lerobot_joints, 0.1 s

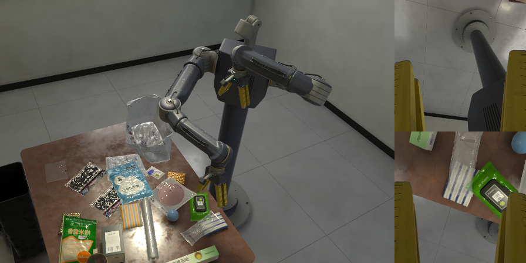R joints 84 10 -89 72 -139 97 69, 733 9 207, 27 0 -96, -55 -82 -16, 110. L joints 115 16 -76 117 -99 119 -141, 365 -3 503, 0 0 -100, -45 -89 0, 110. Camera 1722 84 1456, -74 -13 -66, -25 96 9
{"right_j1.pos": 84.0, "right_j2.pos": 9.7, "right_j3.pos": -88.6, "right_j4.pos": 71.7, "right_j5.pos": -139.1, "right_j6.pos": 97.2, "right_j7.pos": 68.7, "right_grip.pos": 100, "left_j1.pos": 114.9, "left_j2.pos": 16.2, "left_j3.pos": -75.8, "left_j4.pos": 117.0, "left_j5.pos": -99.3, "left_j6.pos": 119.1, "left_j7.pos": -141.2, "left_grip.pos": 100}

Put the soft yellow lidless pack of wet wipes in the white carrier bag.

{"right_j1.pos": 84.9, "right_j2.pos": 9.2, "right_j3.pos": -90.4, "right_j4.pos": 71.0, "right_j5.pos": -140.4, "right_j6.pos": 98.1, "right_j7.pos": 68.7, "right_grip.pos": 100, "left_j1.pos": 114.9, "left_j2.pos": 16.2, "left_j3.pos": -75.8, "left_j4.pos": 117.1, "left_j5.pos": -99.3, "left_j6.pos": 119.1, "left_j7.pos": -141.2, "left_grip.pos": 100}
